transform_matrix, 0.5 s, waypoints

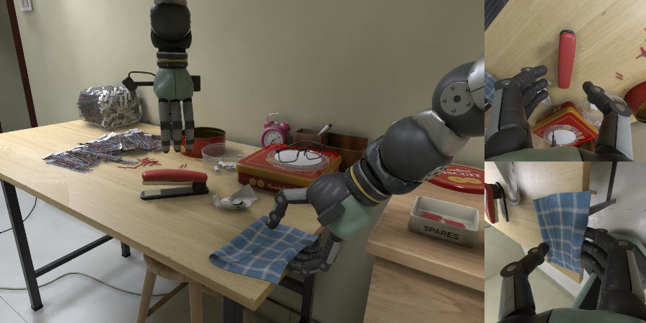R 519 12 28, -1 64 -77, 0 -77 -64, 52, tips 0 -35 145, 23 34 147, 0 34 146, -23 34 147. L 578 314 128, 0 1 -100, 64 77 0, 56, tips 0 38 145, 23 -36 147, 0 -36 146, -23 -36 146. Camera 105 -171 314, 79 52 -33, 56 -83 2
right matrix: 1.000 0.004 -0.012 0.519 0.011 -0.766 0.643 0.012 -0.006 -0.643 -0.766 0.028; gripper: 0.052; thumb: 0.000 -0.035 0.145; index: 0.023 0.034 0.147; middle: 0.000 0.034 0.146; ring: -0.023 0.034 0.147
left matrix: -0.766 0.643 -0.005 0.578 0.643 0.766 0.007 0.314 0.008 0.002 -1.000 0.128; gripper: 0.056; thumb: 0.000 0.038 0.145; index: 0.023 -0.036 0.147; middle: 0.000 -0.036 0.146; ring: -0.023 -0.036 0.146

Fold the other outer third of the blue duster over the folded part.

right matrix: 1.000 0.007 -0.009 0.519 0.012 -0.750 0.661 0.007 -0.002 -0.661 -0.750 0.023; gripper: 0.045; thumb: 0.000 -0.030 0.145; index: 0.023 0.029 0.147; middle: 0.000 0.030 0.146; ring: -0.023 0.029 0.147
left gripper: 0.057; ring: -0.023 -0.037 0.147
